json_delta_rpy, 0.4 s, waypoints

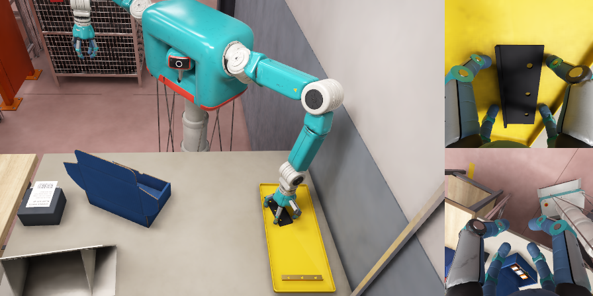R 296 -356 328, 13 0 -99, -49 87 -7, 39, tips 0 -26 123, 27 0 123, 0 26 123, -26 0 123. L 117 597 16, 0 0 -100, 95 32 0, 95, tips 0 54 123, 55 0 123, 0 -54 123, -54 0 123. Base. Camera 858 901 1061, -55 -46 -70, -69 72 7

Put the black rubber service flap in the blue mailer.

{"right": {"position": {"x": 0.2, "y": 0.9, "z": 0.1}, "thumb": {"thumb_x": 0.0, "thumb_y": -0.1, "thumb_z": 0.0}, "index": {"index_x": -0.8, "index_y": 0.0, "index_z": -0.1}, "middle": {"middle_x": 0.0, "middle_y": 0.1, "middle_z": -0.1}, "ring": {"ring_x": -0.1, "ring_y": 0.0, "ring_z": 0.0}}, "left": {"position": {"x": 0.0, "y": 0.7, "z": -3.1}, "rotation": {"roll": 0.1, "pitch": 0.2, "yaw": 0.0}, "grip": 0.61, "thumb": {"thumb_x": 0.0, "thumb_y": -12.0, "thumb_z": 0.0}, "index": {"index_x": -11.7, "index_y": 0.0, "index_z": -0.1}, "middle": {"middle_x": 0.0, "middle_y": 11.9, "middle_z": -0.1}, "ring": {"ring_x": 12.3, "ring_y": 0.0, "ring_z": 0.0}}, "base": {"forward": 0.2, "left": 0.0, "turn_left": 0.0}}
